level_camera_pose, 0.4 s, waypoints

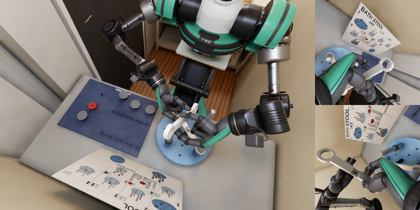R 109 491 219, 82 -24 -52, -14 80 -59, 19, tips 15 30 124, 24 64 125, 7 64 125, -10 43 56, -22 42 50. L 83 444 161, -84 24 50, 12 -80 58, 45, tips 15 -17 124, 24 -76 125, 6 -76 125, -10 -40 66, -22 -39 59. Base. Camera 804, 2 89 45, 100 -2 0
R527623305582476448486580441019t500500500i500500500m500500500r500500500l500500500 L521611290416524550512420558045t500500500i500500500m500500500r500500500l500500500 B500500500

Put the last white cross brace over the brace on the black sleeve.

R527623305582476448486580441004t501515496i499491497m500494498r500499500l501499501 L521611290416524550512420558020t500487500i500514500m501514500r500500501
